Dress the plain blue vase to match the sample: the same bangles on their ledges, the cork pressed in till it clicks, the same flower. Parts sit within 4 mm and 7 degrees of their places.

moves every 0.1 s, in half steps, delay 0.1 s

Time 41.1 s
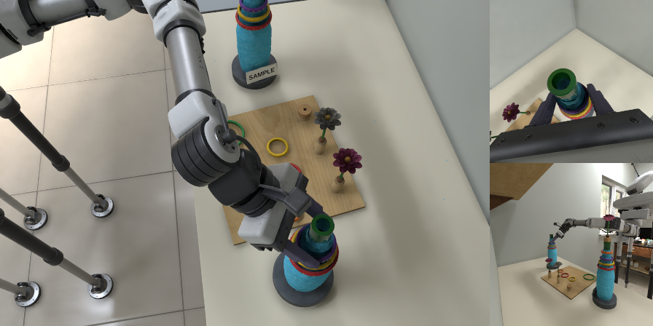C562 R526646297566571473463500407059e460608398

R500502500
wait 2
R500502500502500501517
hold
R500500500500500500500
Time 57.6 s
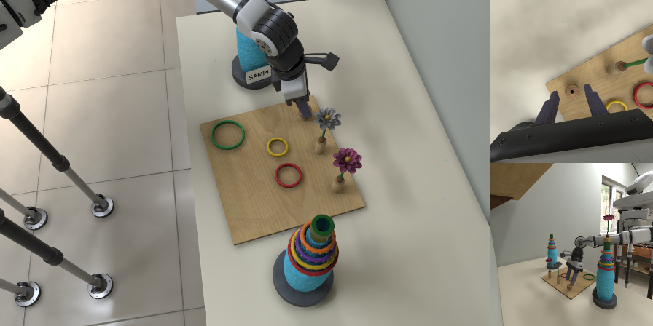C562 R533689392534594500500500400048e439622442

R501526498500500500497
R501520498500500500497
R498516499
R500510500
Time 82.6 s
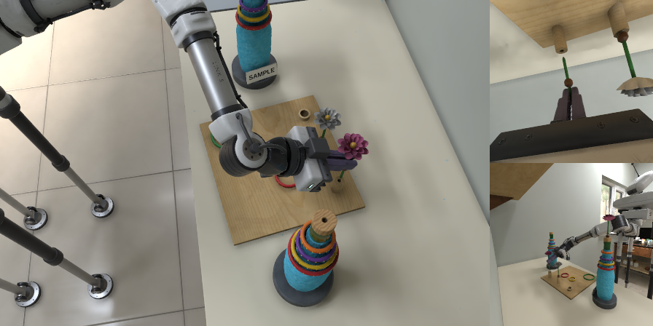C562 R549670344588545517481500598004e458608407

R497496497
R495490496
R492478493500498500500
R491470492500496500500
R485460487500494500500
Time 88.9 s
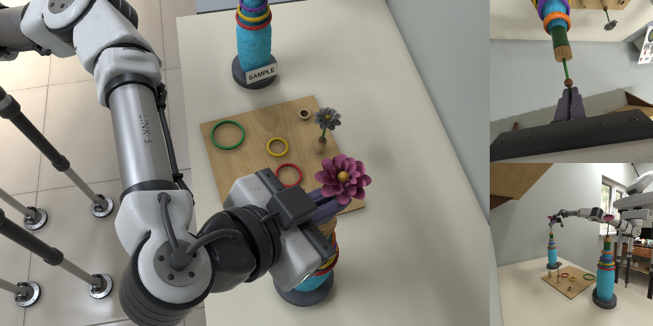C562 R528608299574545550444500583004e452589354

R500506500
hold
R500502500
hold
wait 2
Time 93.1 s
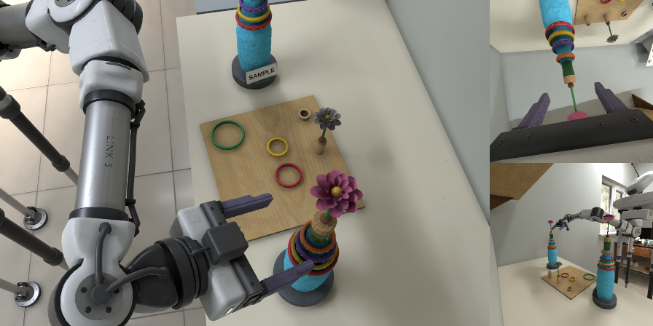C562 R511617292580545540455500589088e453589357

R462500492500516500500e505494522
R467500493500514500508
R473500495499510502500
R475500495500508500503
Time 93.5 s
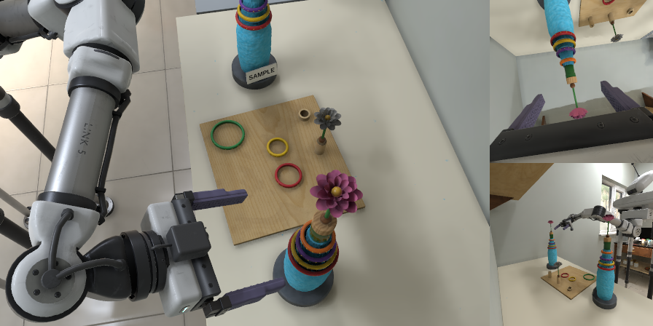C562 R503617290584545531466500594107e453587362

R484500497500506500500
R490500497502504501500
hold
R498500499
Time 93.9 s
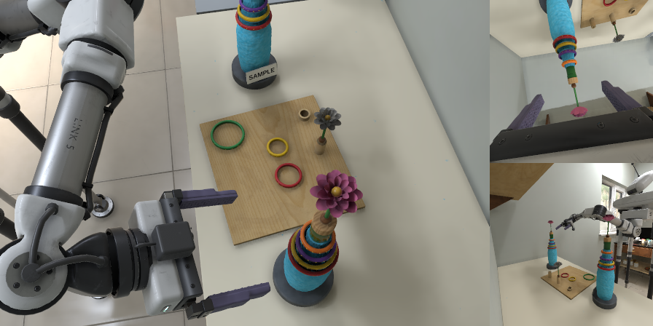C562 R500617289585545528469500595110e453586363

hold
hold
hold
hold
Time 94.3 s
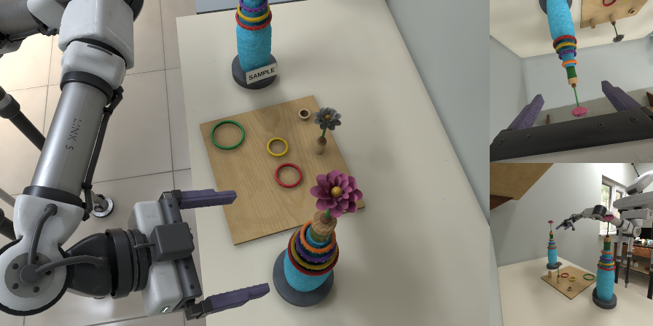C562 R500617289585545528469500595110e453586363

hold
hold
hold
hold
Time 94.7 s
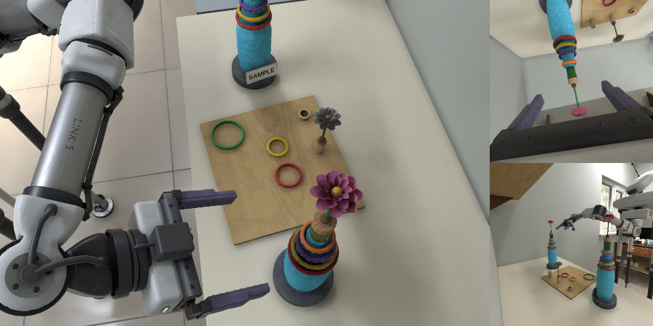C562 R500617289585545528469500595110e453586363

done
